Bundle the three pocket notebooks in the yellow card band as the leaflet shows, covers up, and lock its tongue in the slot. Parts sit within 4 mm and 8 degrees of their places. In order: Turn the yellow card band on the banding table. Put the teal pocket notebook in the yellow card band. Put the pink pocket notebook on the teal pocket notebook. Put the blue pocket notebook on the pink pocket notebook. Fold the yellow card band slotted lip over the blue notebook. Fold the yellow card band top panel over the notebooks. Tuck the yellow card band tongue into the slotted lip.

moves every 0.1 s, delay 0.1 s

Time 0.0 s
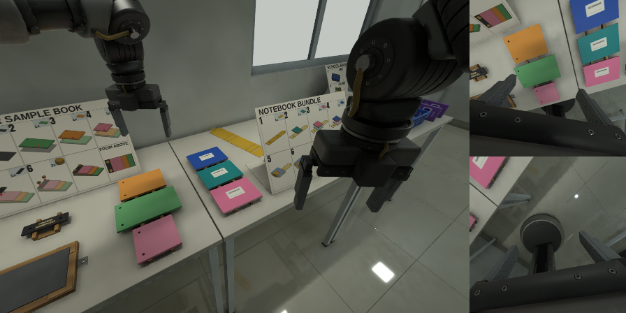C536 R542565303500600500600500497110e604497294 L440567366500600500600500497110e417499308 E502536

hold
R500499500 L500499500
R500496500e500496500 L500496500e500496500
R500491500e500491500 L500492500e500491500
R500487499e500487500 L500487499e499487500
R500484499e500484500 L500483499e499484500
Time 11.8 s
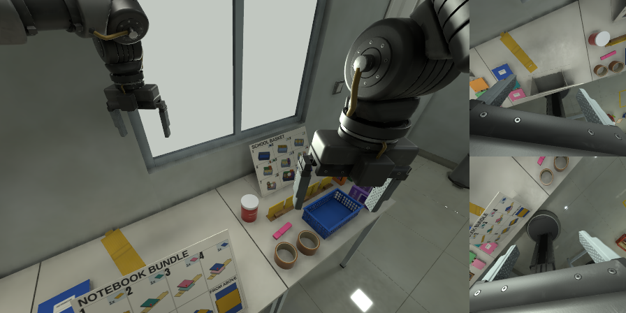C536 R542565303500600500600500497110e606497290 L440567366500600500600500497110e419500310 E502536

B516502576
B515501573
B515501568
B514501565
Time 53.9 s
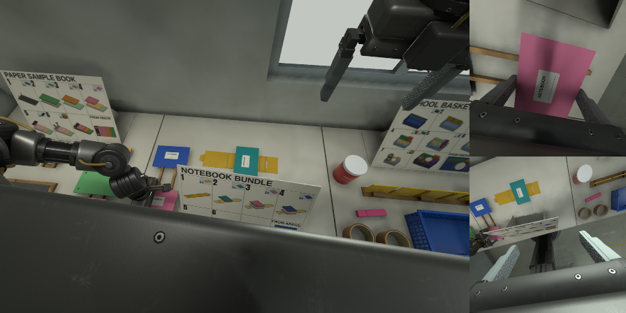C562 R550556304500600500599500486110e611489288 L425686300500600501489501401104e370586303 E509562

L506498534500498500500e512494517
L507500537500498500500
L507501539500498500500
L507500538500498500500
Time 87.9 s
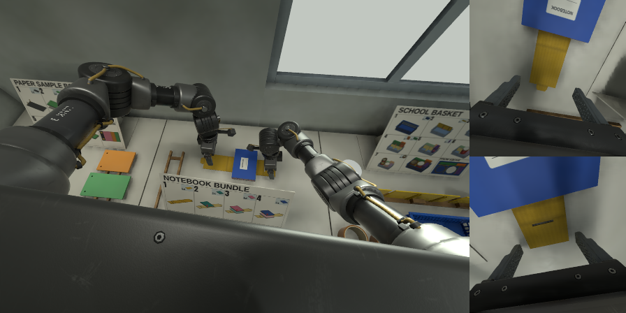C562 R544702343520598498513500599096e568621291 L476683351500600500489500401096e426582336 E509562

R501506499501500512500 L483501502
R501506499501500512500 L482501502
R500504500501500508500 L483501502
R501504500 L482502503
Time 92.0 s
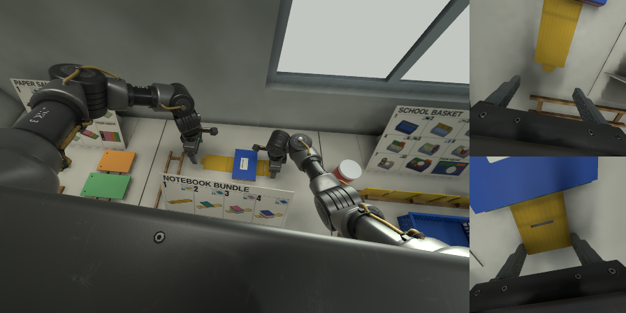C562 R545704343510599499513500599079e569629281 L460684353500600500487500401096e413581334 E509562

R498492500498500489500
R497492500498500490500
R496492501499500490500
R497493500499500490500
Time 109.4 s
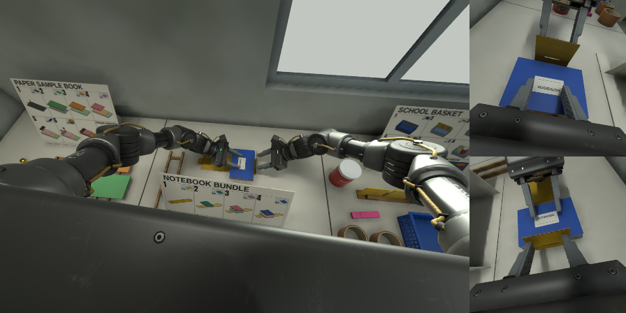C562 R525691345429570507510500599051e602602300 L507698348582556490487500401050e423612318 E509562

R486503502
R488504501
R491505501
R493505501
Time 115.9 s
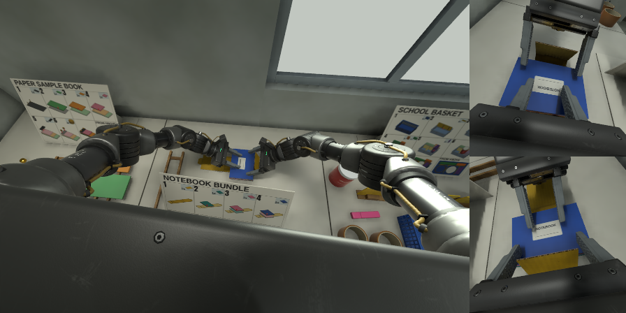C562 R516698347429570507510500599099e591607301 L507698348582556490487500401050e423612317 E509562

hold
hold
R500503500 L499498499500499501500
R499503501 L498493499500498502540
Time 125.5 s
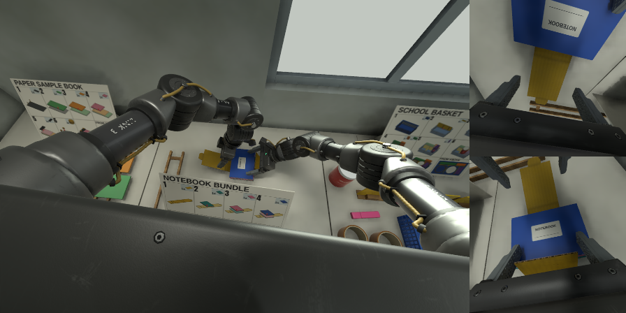C562 R515698347429570507510500599099e590607300 L485688350464593504489500401096e466586330 E509562

L489506501498500486500
L485506502498500482500
L486505502497500482500
L487504503497500482500
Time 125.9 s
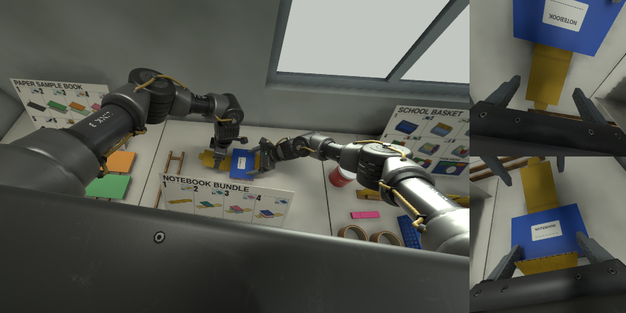C562 R516698347429570507510500599099e590607300 L481690350482598502489500401096e450585335 E509562

L488504502498500482500
L488504501498500482500
L488505501497500482500
L487506501497500482500
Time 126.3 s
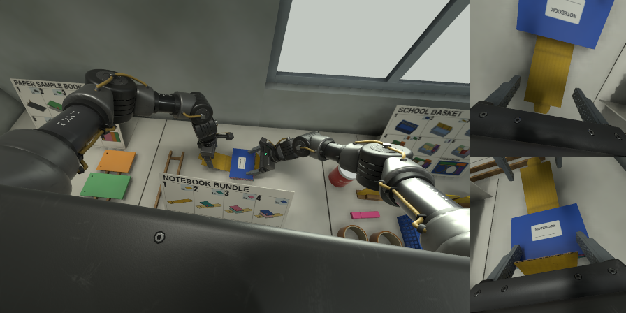C562 R515698347429570507510500599099e590607300 L476692351508600499488500401096e427586335 E509562

L488507501498500482500
L488508501498500482500e464507486
L488508502498500482500
L487507502498500482500
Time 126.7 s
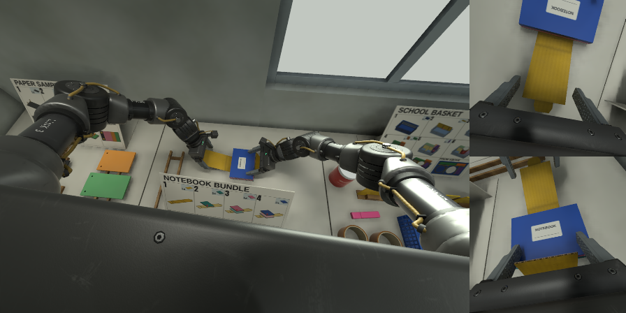C562 R516698347429570507510500599099e590608300 L471695352532595495488499401096e410589330 E509562

L487507501498500482500
L487507502498500482500
L488508502498500483500
L492506501499499486500
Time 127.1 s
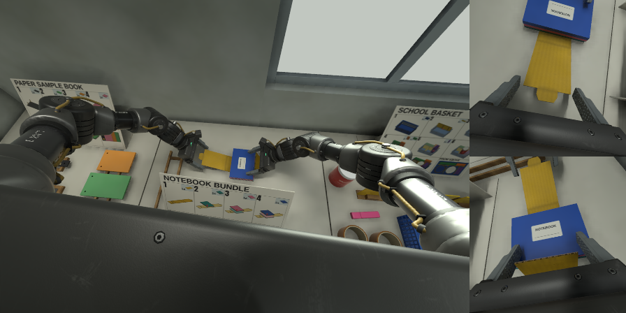C562 R516699347429570507510500599099e590608300 L465698353555583493488499401096e400594323 E509562

L496505500499499489500
L498505500499500490500
L499504501499500491493
L499503500499500494500
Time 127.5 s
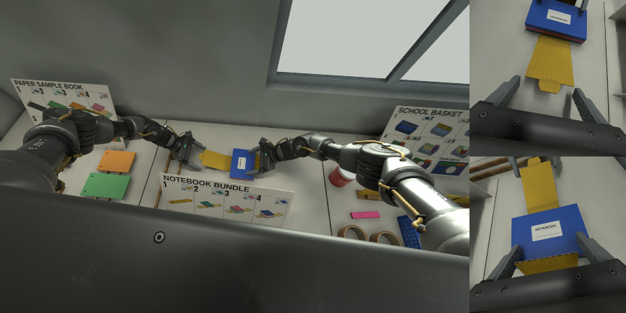C562 R515699347429570507510500599099e590608300 L463700353568573492488500401096e399599319 E509562

L501501500
L502500499500500500493
hold
L501500500500500500493
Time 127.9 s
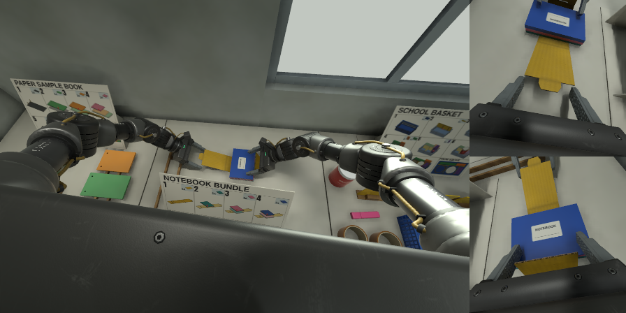C562 R515699347429570507510500599099e590608300 L464701352570570491488500401082e400601318 E509562

L501500500
L502499500500500500493
L502497500
L502497500500500500493
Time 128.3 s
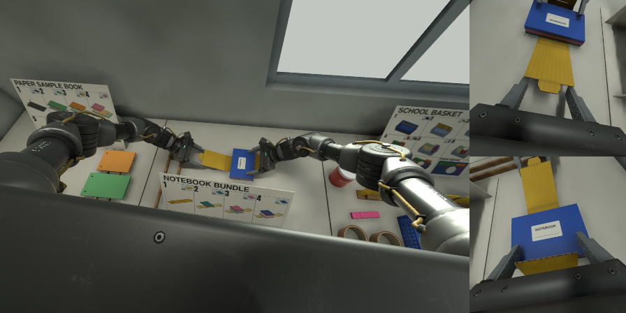C562 R515699347429570507510500599099e590608300 L464700353571570491488500401068e400601318 E509562

hold
L501500500500500500493
hold
L501499500500500500496
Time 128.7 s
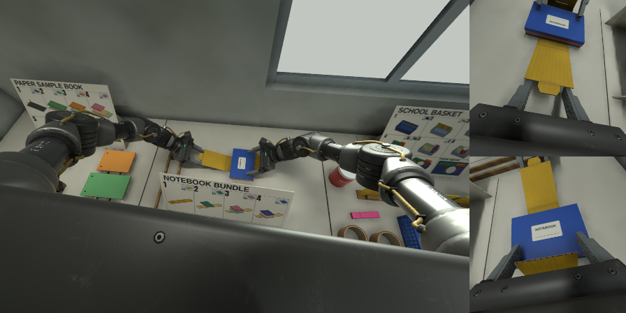C562 R515699347429570507510500599099e590608300 L465700353571570491488500401054e400601318 E509562

L502493499
L504486498
L504483498
L505483499
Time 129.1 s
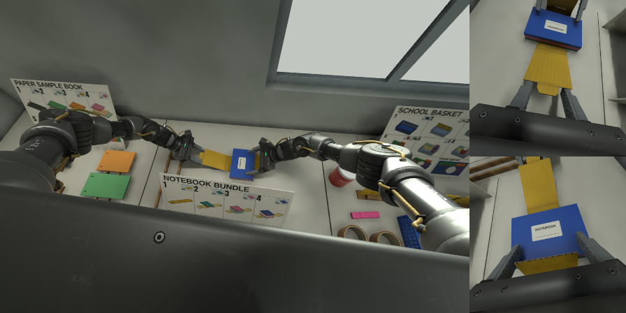C562 R515699347429570507510500599099e590607300 L466696352571570491488500401050e398599318 E509562

L509483499500500501500
L512483499
L513483499500500500500
L514482498
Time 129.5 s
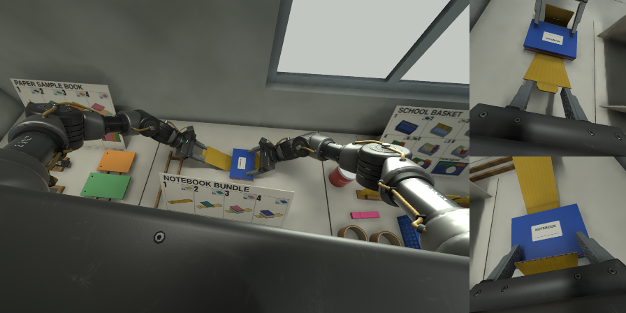C562 R515699347429570507510500599099e590608300 L470689351570571492488500401050e394595319 E509562

L520481496e499491505
L526481495e503492507
L525485497e506495506
L521490498e506498504
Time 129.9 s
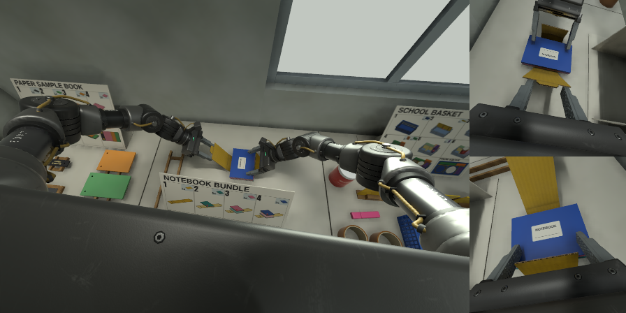C562 R516698347429570507510500599099e590607300 L479681350570571492488500401050e394591321 E509562

L518493499e507500504
L519494498e508500504
L524493498e512501505
L529494497e515502506
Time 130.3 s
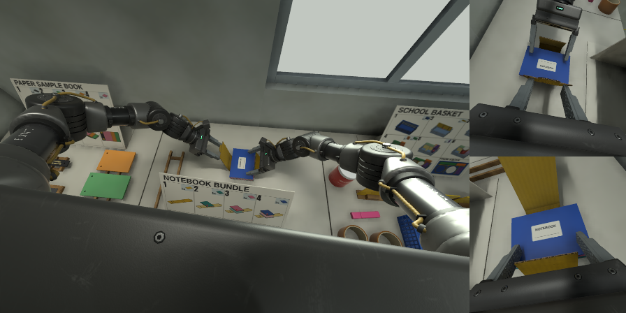C562 R516698347429570507510500599099e590607300 L487678349570571492488500401050e397591323 E509562

L526497497e515503505
L520500498e513504504
L516502499e511504502
L516503498e512504502
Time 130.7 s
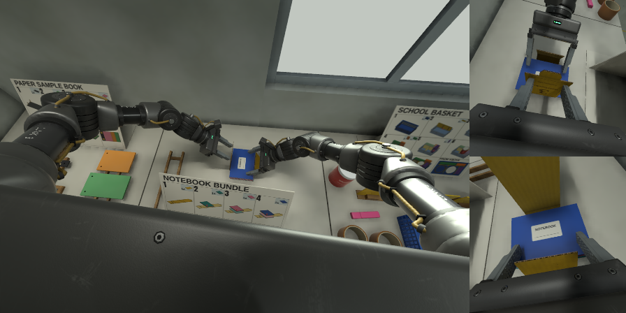C562 R515698347429570507510500599099e590607300 L496677349570571492488500401050e403592325 E509562

L517504498
L518506498
L519506498
L518506498
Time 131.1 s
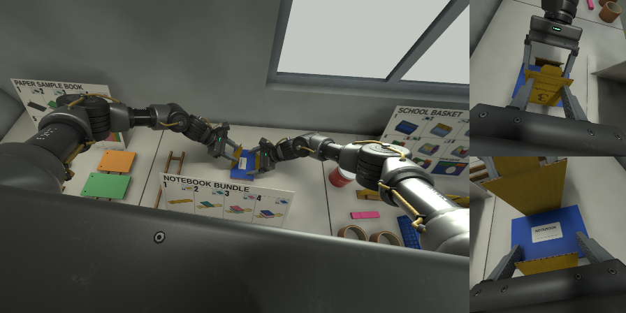C562 R515699347429570507510500599099e590608300 L504679348570571492488500401050e409595326 E509562

L514507498
L510508498
L507508499
L506507499
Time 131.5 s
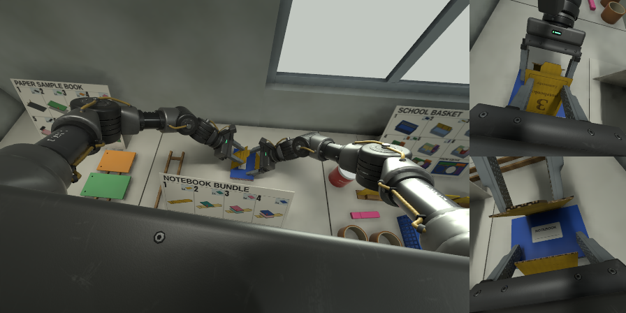C562 R515699347429570507510500599099e590608300 L509682347570571492488500401050e414598326 E509562

L504504499
hold
hold
L500503501
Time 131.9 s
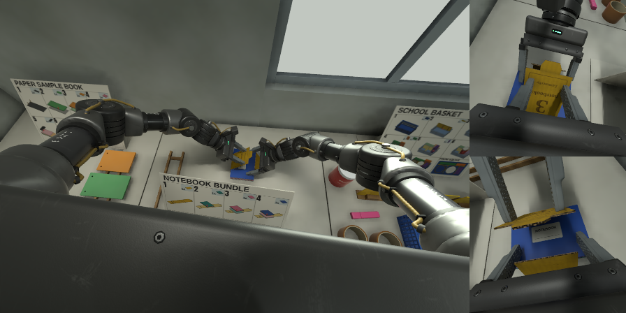C562 R515699347429570507510500599099e590608300 L510684347570571492488500401050e416599326 E509562

L500506502
L500507502
L501507501
L500507501
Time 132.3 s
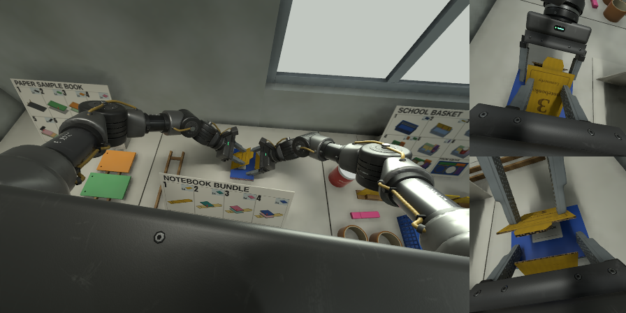C562 R515699347429570507510500599099e590608300 L510686347570571492488500401050e418600326 E509562

L499506500
L499506500
L499506500
L499507500
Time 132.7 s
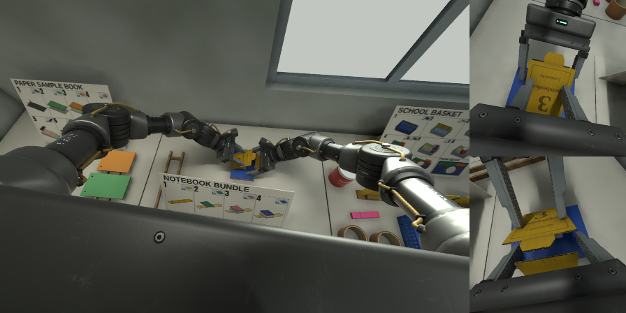C562 R515699347429570507510500599099e590608300 L510688347570571492488500401050e419601325 E509562

L499507501
L499507500
L499506500
L498506500
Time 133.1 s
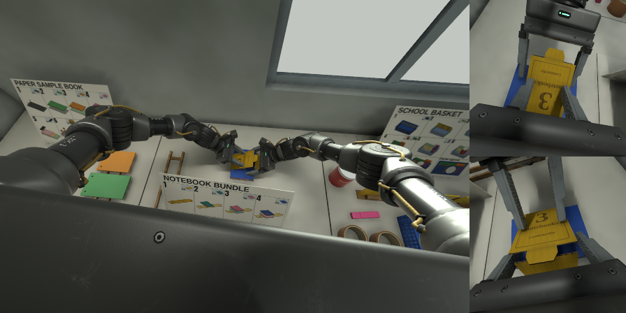C562 R515699347429570507510500599099e590608300 L510691347570571492488500401050e420602325 E509562

L498506500
L498505500
L498504501
L498503501
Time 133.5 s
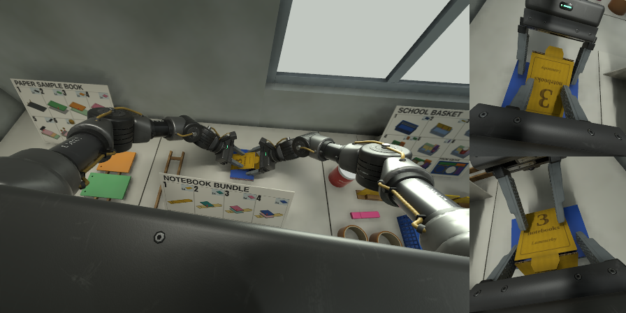C562 R515699347429570507510500599099e590608300 L509693348570571492488500401050e420604324 E509562

hold
hold
hold
hold
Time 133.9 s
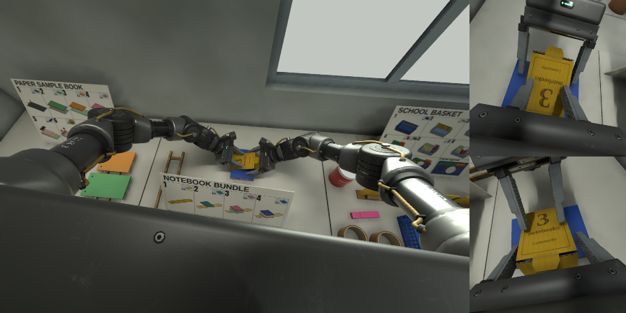C562 R515699347429570507510500599099e590608301 L509693348570571492488500401050e421604324 E509562

L498503500
L496504500
L494504499
L494504499
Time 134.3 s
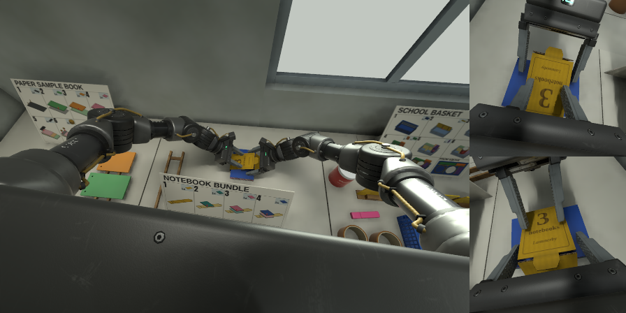C562 R515699347429570507510500599099e590608301 L508694348570571492488500401050e420604324 E509562

L494504499
L493504500
L493504500
L494504500
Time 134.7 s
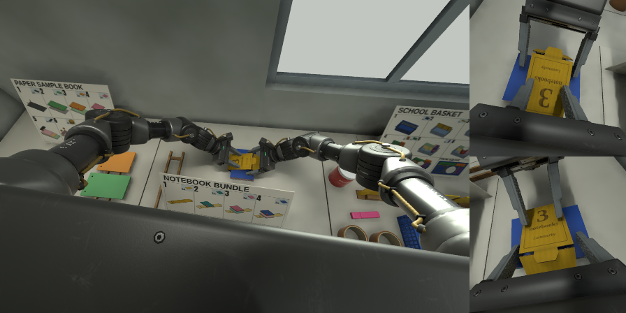C562 R515699347429570507510500599099e590608300 L505695348570571492488500401050e419604323 E509562

L493504500
L493504500
L494503500
L496502500
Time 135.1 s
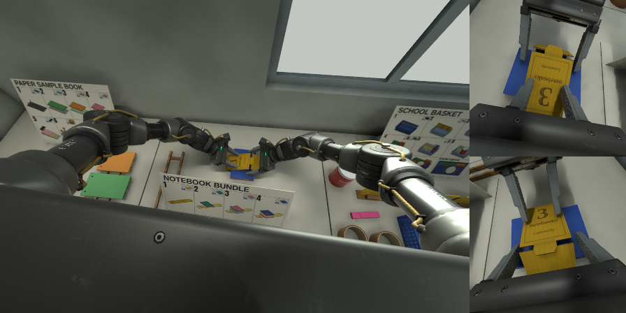C562 R515699347429570507510500599099e590608300 L503696348570571492488500401050e418605323 E509562

L497502501
L497502501
hold
hold
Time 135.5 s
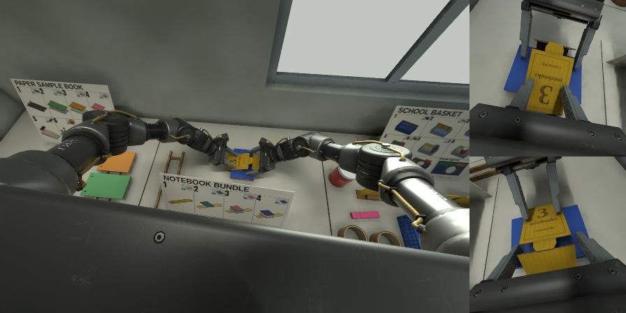C562 R515699347429570507510500599099e590608300 L501697348570571492488500401050e417605322 E509562

hold
hold
hold
hold
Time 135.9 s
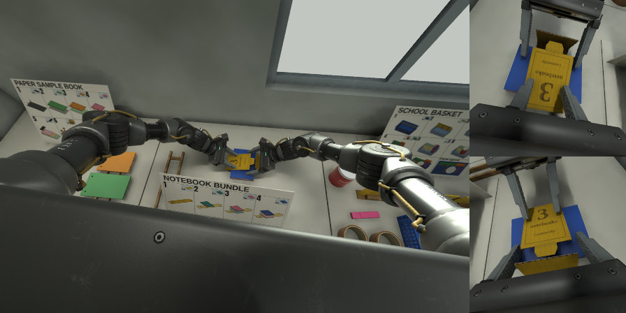C562 R515699347429570507510500599099e590608300 L501697348570571492488500401050e417605322 E509562

hold
L498501500501500500500
L497502501
L496502501
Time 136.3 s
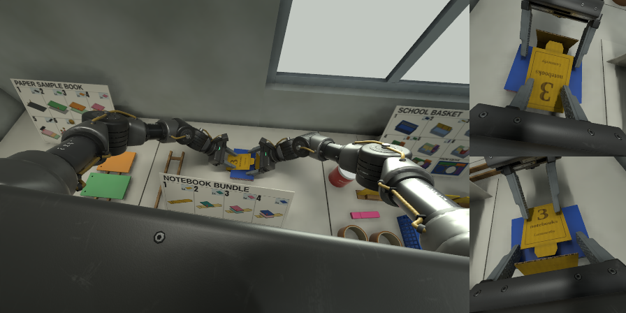C562 R515699347429570507510500599099e590608300 L501697348570571492488501401050e417605322 E509562

L496501501
L496501500
L497502500
hold
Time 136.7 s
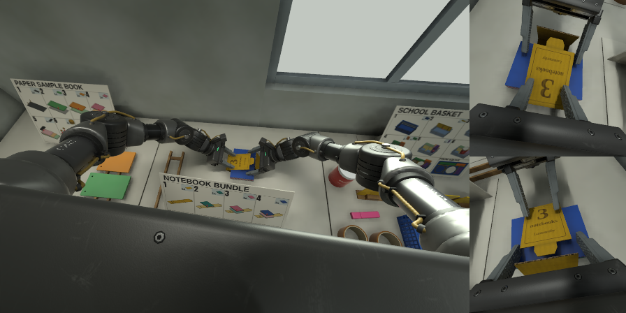C562 R515699347429570507510500599099e590608300 L499698348570571492488501401050e416605322 E509562

hold
hold
L499497500500500499500
L498494500500500498500
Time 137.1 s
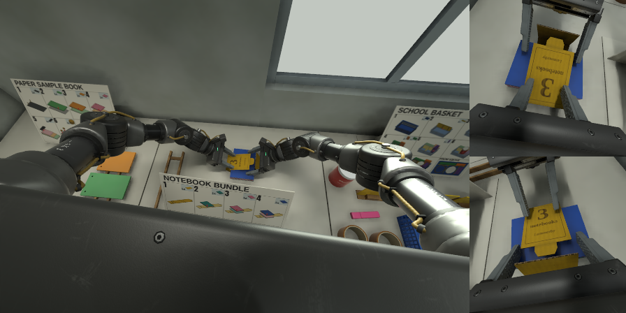C562 R515699347429570507510500599099e590608300 L499698348570571492488501401050e416605322 E509562

L498493501500500497500
L498493501499500497500
L496493501499500493500
L494493501499500489500
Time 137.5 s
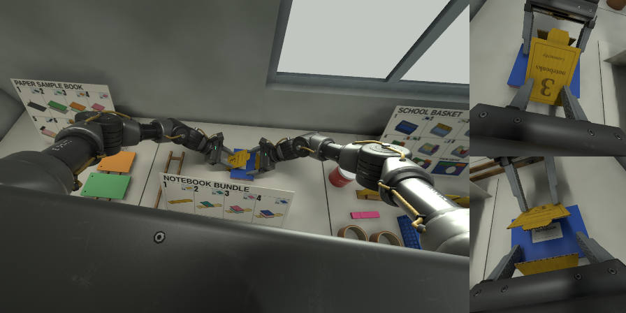C562 R516699347429570507510500599099e590608300 L498695348573567492488500401050e413604321 E509562

L491493501498500487500
L492493501498500487500
L494495501499500489500
L496498500499500492500
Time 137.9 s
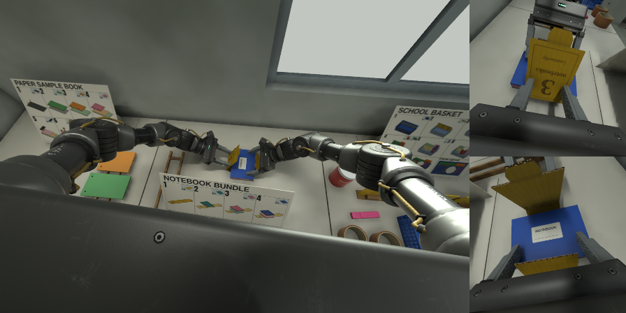C562 R516699347429570507510500599099e590608300 L495692349584553490488500401050e410607318 E509562

L497499501499500493500
L498499501499500493540
L499499500499500495540
L500500500500500498540
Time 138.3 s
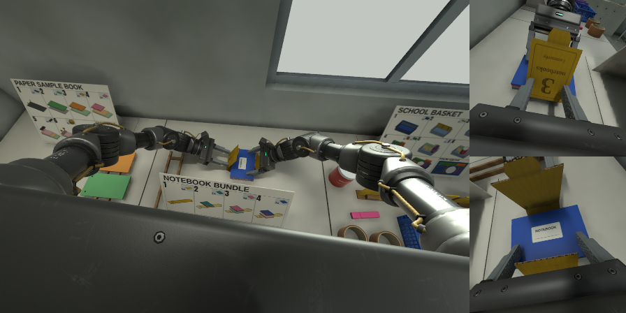C562 R515699347429570507510500599099e590608300 L493691349589544490488500401050e410610316 E509562

L500500500500500500540
hold
hold
hold
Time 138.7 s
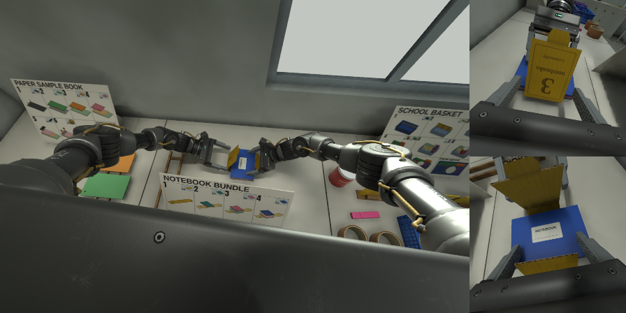C562 R515699347429570507510500599099e590608300 L493691349589544490488500401094e410610316 E509562

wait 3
L503500500500500499500
L506501500
L507501499500500498500
L506501500
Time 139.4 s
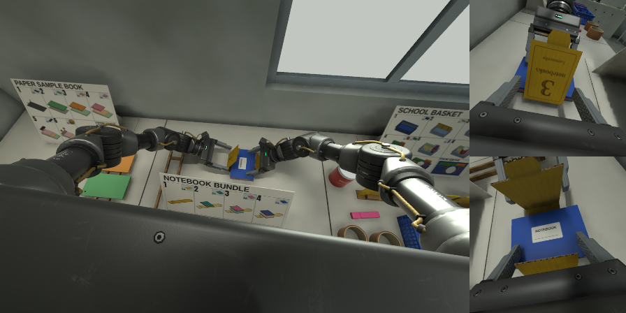C562 R516699347429570507510500599099e590608300 L495691349590543489488500401094e412611315 E509562

L505501500500499498500
L505501500
L503501499
hold
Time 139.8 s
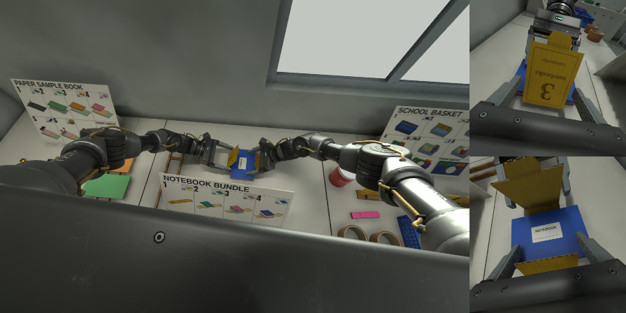C562 R515699347429570507510500599099e590608300 L497692349591540490489501401094e414612315 E509562

hold
L500500500500500500496
hold
hold
L500500500500500500496
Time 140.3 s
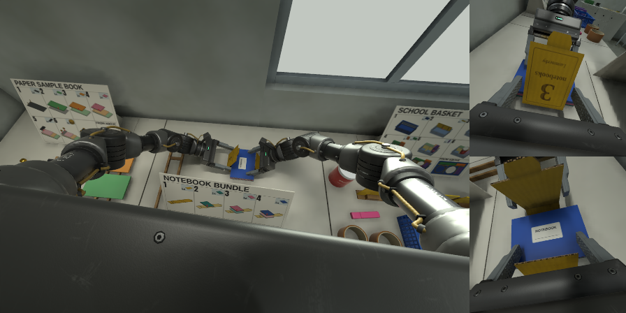C562 R515699347429570507510500599099e590608300 L497692349591541490489501401090e414612315 E509562

hold
L500500500500500500496
hold
L500500500500500500496
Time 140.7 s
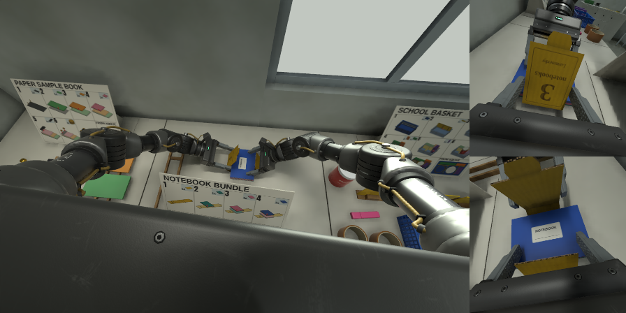C562 R515699347429570507510500599099e590608300 L497692349591540490489501401082e414612315 E509562

hold
L500500500500500500496
hold
L500500500500500500496
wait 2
L503501500500501505505
L505501500500501511500
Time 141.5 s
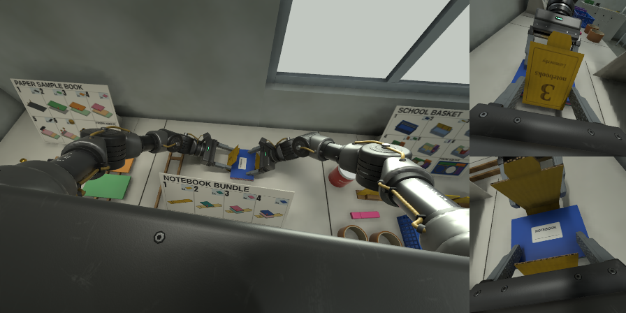C562 R515699347429570507510500599099e590608300 L497692349591541490489501401079e414612315 E509562

L507501499500501514500e498484514
L506502499501501514500e500484514
L505502499501501513500
L504503499501501514500
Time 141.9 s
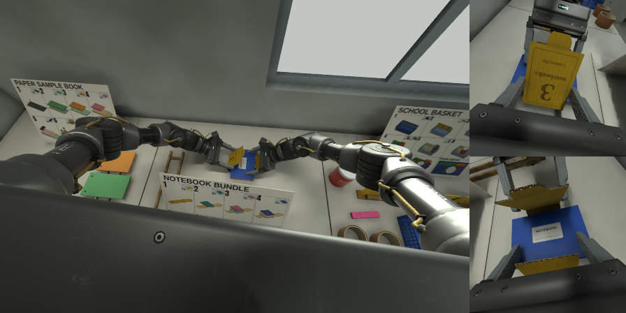C562 R515698347429570507510500599099e590608301 L500692349581558491488501401079e413607319 E509562

L504503499500500514500
L504502499500500513500
L503501499500501508500
hold
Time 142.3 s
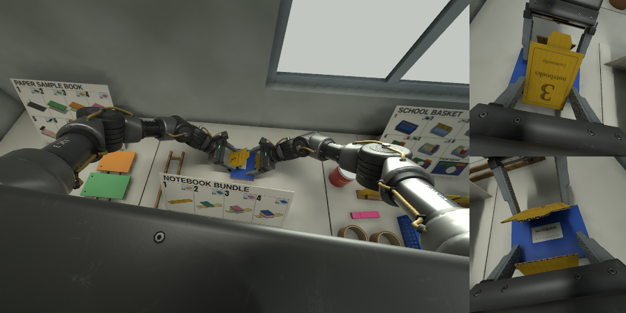C562 R515698347429570507510500599099e590607300 L501694348569572493489501401079e415602323 E509562

hold
hold
R501497499500501499500
R504493498500502498500
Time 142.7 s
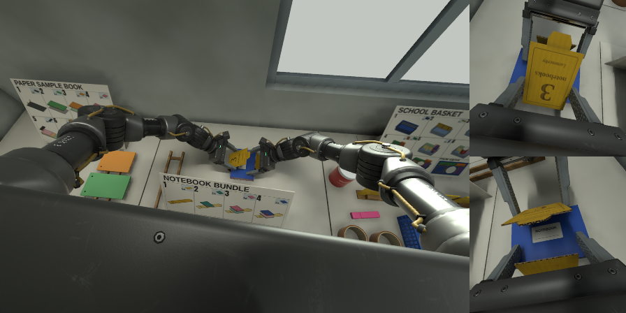C562 R516698347429570507510500599099e590607300 L502694348569572492488501401079e416602324 E509562

R511485498500501498500
R517480497500500498500
R520477498500500498500
R519477498500500498500
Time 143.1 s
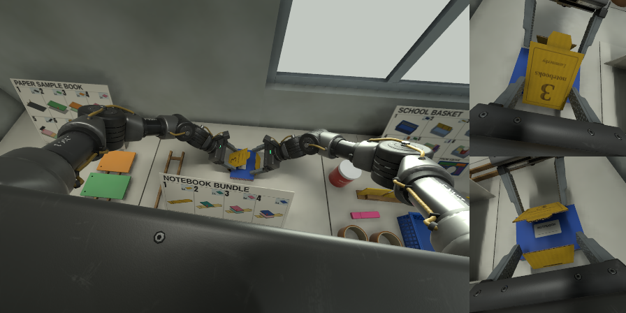C562 R521692346431572508512500599099e598604300 L502694348568573492488500401079e416602324 E509562

R513479499499500497500
R506482501499500496500
R501484501499499497500
R500485501500499497493
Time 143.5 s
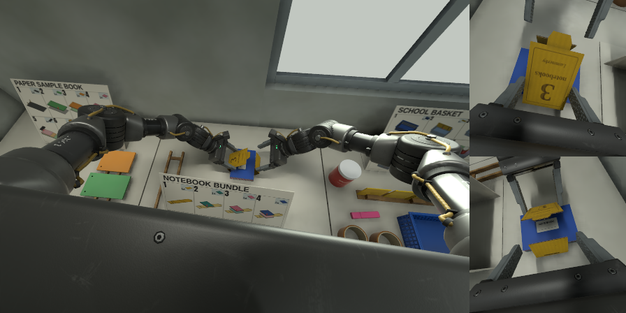C562 R525684346435575508512500599099e606598300 L502693348568572492488500401079e416602324 E509562

R496487501500500498500
R491488501
R489490500500500500493
R489490501
